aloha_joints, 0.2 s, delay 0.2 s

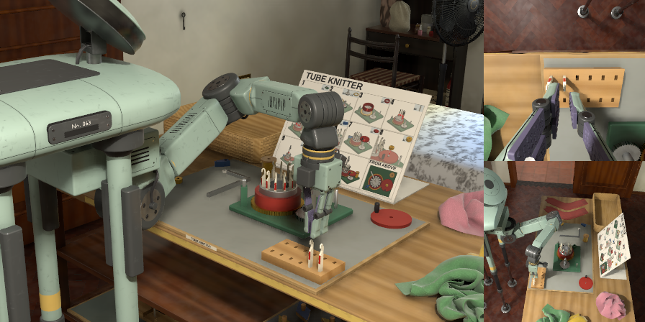R joints -12 112 69 117 60 97 -111, 458 -305 122, -1 0 -100, 0 100 0, 13. Torso joints 580. Base. Camera -648 -1124 763, 69 64 -34, 68 -73 1
[-0.214, 1.956, 1.206, 2.039, 1.055, 1.698, -1.930, 0.11, 0.580, 0.000, 0.000, 0.000]

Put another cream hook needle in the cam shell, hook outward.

[-0.216, 1.948, 1.211, 2.054, 1.071, 1.689, -1.940, 0.11, 0.582, 0.000, 0.000, 0.000]
